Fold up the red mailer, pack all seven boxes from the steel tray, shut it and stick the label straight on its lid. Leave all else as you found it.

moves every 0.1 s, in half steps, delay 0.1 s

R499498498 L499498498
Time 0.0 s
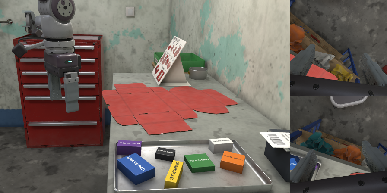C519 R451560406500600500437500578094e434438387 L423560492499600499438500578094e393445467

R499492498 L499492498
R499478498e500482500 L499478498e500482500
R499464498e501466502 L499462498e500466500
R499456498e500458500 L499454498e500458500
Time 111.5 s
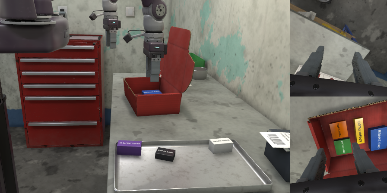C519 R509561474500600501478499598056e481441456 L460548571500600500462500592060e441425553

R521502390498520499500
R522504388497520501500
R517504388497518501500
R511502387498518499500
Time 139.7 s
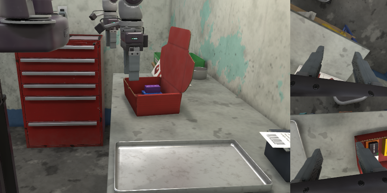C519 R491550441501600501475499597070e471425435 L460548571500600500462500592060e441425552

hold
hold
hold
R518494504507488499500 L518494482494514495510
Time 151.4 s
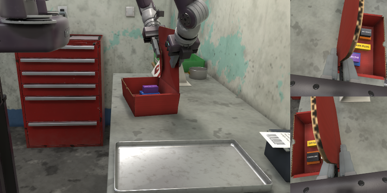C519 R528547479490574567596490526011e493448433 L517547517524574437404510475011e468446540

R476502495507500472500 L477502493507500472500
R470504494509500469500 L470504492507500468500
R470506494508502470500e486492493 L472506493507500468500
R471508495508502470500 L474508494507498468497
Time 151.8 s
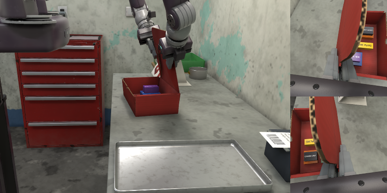C519 R524547478501572570593473526010e489445432 L513548516535572440406526476009e465443540

R473508496510500471500 L474510494507498468506
R473510496510500471500 L477510493507498468500
R473512496508502470509 L474512494508500470515
R470516494500502478500 L472518493511500478510
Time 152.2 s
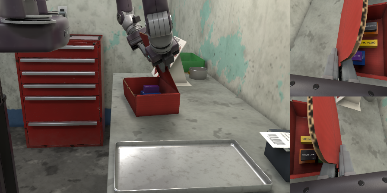C519 R519550476517565574584451523009e486446430 L508550514552565445415549478009e462445540

R466522492491498487521 L468522493514500489516
R468522493485496490500 L465524494518504500500
R470524489480494495514 L467524495521508506519
R472522488477490497500 L469522496523510507500
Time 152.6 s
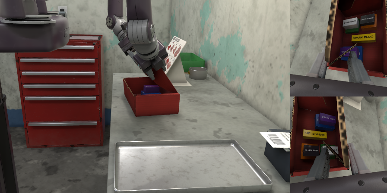C519 R512554474526566570576441527040e482448430 L502554513557566451420558485041e461447539

R476520486475486497509 L471520499525512508509
R478518485472484497500 L475518501526514511500
R481516484470484501506 L477516502526516515506
R483514485470484503500 L479516503525516517500
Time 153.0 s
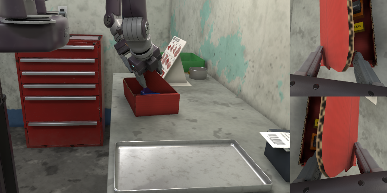C519 R508559471522577559571446544064e480446433 L496559513549577460416554503063e461445534

R485514486470484503504 L480514504527516518504
R485514486469484505500 L482514505526516520500
R487514487468486506503 L484514505525516521504
R490514488467486508500 L487514505525516521500
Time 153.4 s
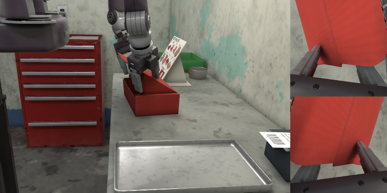C519 R504562468514590542565460564075e479443438 L492563514533590471411540523075e461442528

R491512491470486507500 L487512505523514520500
R494508495482490505500 L492508503513508513500
L497502501504502504500
hold
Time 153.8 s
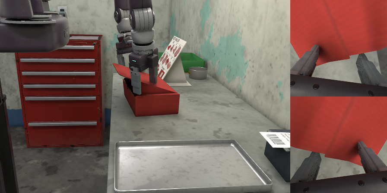C519 R503565466507597524560477576078e482442445 L490566515517597482410523536079e465441523

hold
hold
R498500499
hold
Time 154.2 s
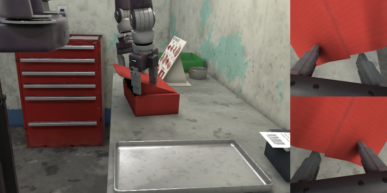C519 R503565466507597524560477576078e482442445 L490565515517597483410523536079e465441523

hold
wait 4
Re492504498
hold
L498498499501500498500
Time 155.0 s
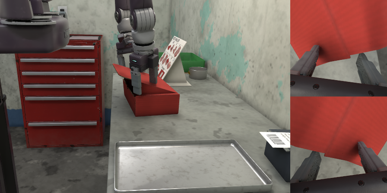C519 R503565466507597524560477576078e481442445 L490566515517597483410523536079e465441523

hold
R498500499
hold
R496504498492498503505 L497502501504502504504
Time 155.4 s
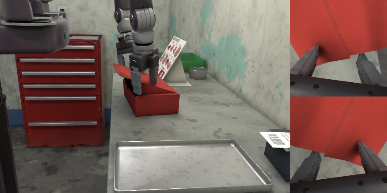C519 R503565466507597524560477576078e481442445 L490565515518597483410523536079e464441523

R496510496481492506500e519502529 L495508502513508515500e520504483
R499514497474488512497 L496514503518512522500
R500514500471488513500 L500514500520514523497
R499518497474488512500e496524531 L497516501518512522500e492528471
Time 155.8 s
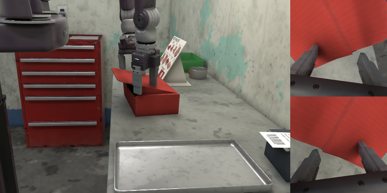C519 R503567466500599511557491582080e486442450 L489567516506599491410509544082e469441520

R499512497484494505500e475526510 L500508500
hold
L491490505
L496498500502500501500
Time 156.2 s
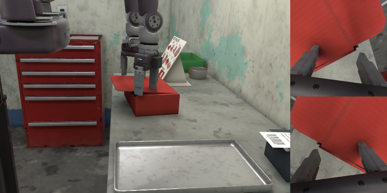C519 R502568465497600501553501585080e485444454 L489569516498600497412500548080e471444517

hold
hold
R500500500
hold
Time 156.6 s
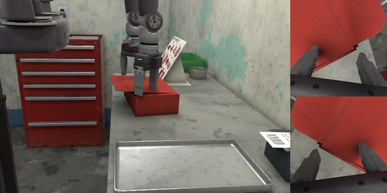C519 R503569465496600501553501585080e485445454 L489569516497600497412499548080e471444517

hold
L498484499
L500468500498504499500
L509460495492522489500
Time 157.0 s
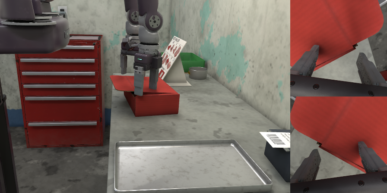C519 R503569465496600501553501584080e485445454 L489567516498600497412499548080e470443517

L517460488486542478514
L531470482484552474500
L542484478482556473500
L548492475481556471500
